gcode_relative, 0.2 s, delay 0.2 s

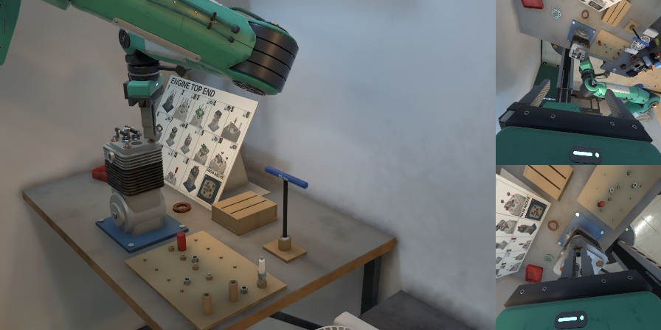R 416 -135 238, 0 -1 -100, -86 -51 0, 11. L 604 -60 558, -55 -7 -83, -1 -100 9, 110. Base. Camera -348 -987 610, 74 56 -38, 60 -80 -1

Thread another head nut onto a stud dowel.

T1 G91 G1 X-0.1 Y0.5 Z0.0 A0.0 B0.0 C0.0 S21.2
